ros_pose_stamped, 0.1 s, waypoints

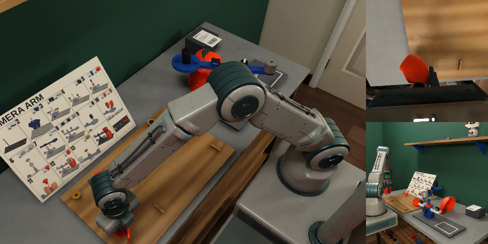R 378 472 86, 0 0 -100, 1 -100 0, 11. Base. Camera 50 613 946, 39 -49 -78, -78 -63 0
pose: {position: {x: 0.3783, y: 0.4720, z: 0.0861}, orientation: {x: -1.000, y: -0.003, z: 0.002, w: 0.000}}
gripper: {position: 0.0109}
base: {forward: 0.0000, left: 0.0000, turn_left: 0.000}

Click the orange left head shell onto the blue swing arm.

pose: {position: {x: 0.3794, y: 0.4720, z: 0.0910}, orientation: {x: -1.000, y: -0.006, z: 0.002, w: 0.003}}
gripper: {position: 0.0000}
base: {forward: -0.0001, left: -0.0001, turn_left: 0.000}
